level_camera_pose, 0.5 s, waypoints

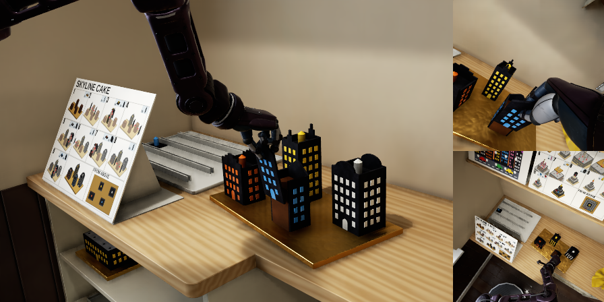R 48 309 927, 18 96 22, 90 -25 37, 0, tips 12 32 105, 20 43 106, 5 46 105, -8 34 50, -18 34 45. Base. Camera 486, -2 31 95, 100 8 0
R512577482518596522590475537000t500500500i500500500m500500500r500500500l500500500 B500500500

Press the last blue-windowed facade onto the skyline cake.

R512590482518596521590475536000t501507498i499495498m500498499
